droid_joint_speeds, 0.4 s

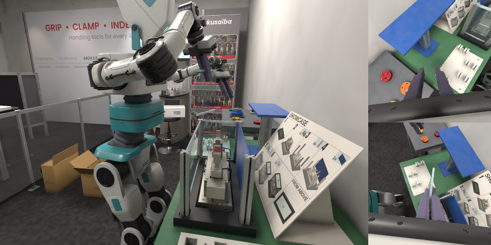R joints 95 27 -53 113 -81 95 21, 383 6 1196, 20 49 -85, 93 -36 1, 3. L joints 131 97 -111 115 -76 75 -17, 432 388 1075, 46 -34 -82, -60 -80 0, 29. Torso joints 382. Base. Camera 568 -836 1223, -32 91 -25, 94 33 0

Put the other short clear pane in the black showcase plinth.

[-0.07, 0.61, 0.13, 0.15, -0.01, 0.13, 0.17, 1.00, 0.00, 0.00, 0.00, 0.00, 0.00, 0.00, 0.00, 0.77, 0.000, 0.000, 0.000, 0.000]
